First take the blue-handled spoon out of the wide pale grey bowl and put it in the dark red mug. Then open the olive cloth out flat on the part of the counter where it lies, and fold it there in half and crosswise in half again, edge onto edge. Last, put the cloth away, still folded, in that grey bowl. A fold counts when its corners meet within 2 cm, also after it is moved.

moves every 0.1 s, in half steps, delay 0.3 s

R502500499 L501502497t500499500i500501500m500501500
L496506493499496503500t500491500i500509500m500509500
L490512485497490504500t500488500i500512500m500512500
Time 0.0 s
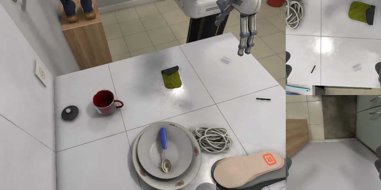C555 R409608489500600500529500404126t500425646i512574647m488574647e429554502 L562595371500600500471500596126t500575645i512426647m488426647e563545392

L476522470493480508500t500489500i500511500m500511500
L458534452490470512500t500492500i500511500m500511500
L445542441488460515500t500493500i500511500m500511500
L440546434485456519500t500494500i500511500m500511500
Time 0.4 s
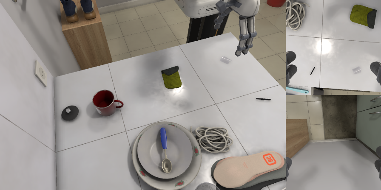C555 R409608489500600500529500404126t500425646i512574647m488574647e429554503 L559597368497600498464501593109t500564646i512438647m488438647e562546391

L437548433483454520500t500494500i500511500m500511500
L436550432483452520500t500494500i500511500m500511500
L434552428483452520500t500493500i500511500m500511500
L434550428483452520500t500492500i500511500m500511500
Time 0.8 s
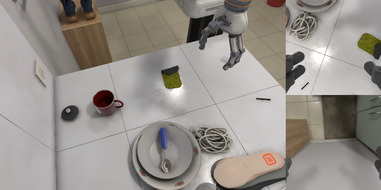C555 R409608489500600500529500404126t500425646i512574647m488574647e429554503 L546606355488598486437503578088t500556646i512451647m488451647e557554385

L432550429483452520500t500491500i500512500m500512500
L433550431483452520500t500491500i500512500m500512500
L433550431483452520500t500491500i500511500m500511500
L436550432483454520500t500490500i500506500m500506500
